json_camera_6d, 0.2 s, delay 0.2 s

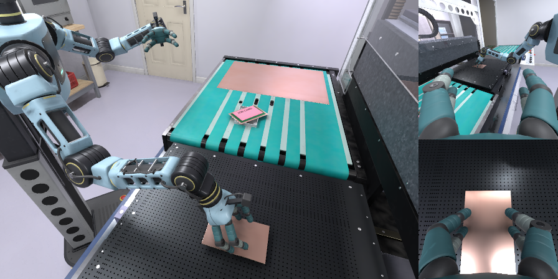R 79 233 552, 54 74 39, -30 61 -73, 55, tips 19 -36 131, 19 36 131, -19 45 131, -19 -46 131. L -210 -416 936, 19 68 -71, -98 20 -7, 112, tips 19 66 131, 19 -66 131, -19 -66 131, -19 66 131. Camera 574, 1 -77 -64
{"right": {"position": [0.079, 0.233, 0.552], "rotation": [0.784, -0.277, -0.556, -0.303, 0.611, -0.732], "gripper": 0.055, "thumb": [0.019, -0.036, 0.131], "index": [0.019, 0.036, 0.131], "middle": [-0.019, 0.045, 0.131], "ring": [-0.019, -0.046, 0.131]}, "left": {"position": [-0.210, -0.416, 0.936], "rotation": [-0.094, -0.707, -0.701, -0.977, 0.202, -0.072], "gripper": 0.112, "thumb": [0.019, 0.066, 0.131], "index": [0.019, -0.066, 0.131], "middle": [-0.019, -0.066, 0.131], "ring": [-0.019, 0.066, 0.131]}}

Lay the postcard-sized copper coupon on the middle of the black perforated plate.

{"right": {"position": [0.086, 0.262, 0.547], "rotation": [0.781, -0.281, -0.557, -0.306, 0.606, -0.734], "gripper": 0.056, "thumb": [0.019, -0.036, 0.131], "index": [0.019, 0.035, 0.131], "middle": [-0.019, -0.003, 0.118], "ring": [-0.019, 0.004, 0.118]}, "left": {"position": [-0.210, -0.416, 0.936], "rotation": [-0.095, -0.707, -0.701, -0.977, 0.202, -0.071], "gripper": 0.112, "thumb": [0.019, 0.066, 0.131], "index": [0.019, -0.066, 0.131], "middle": [-0.019, -0.066, 0.131], "ring": [-0.019, 0.066, 0.131]}}
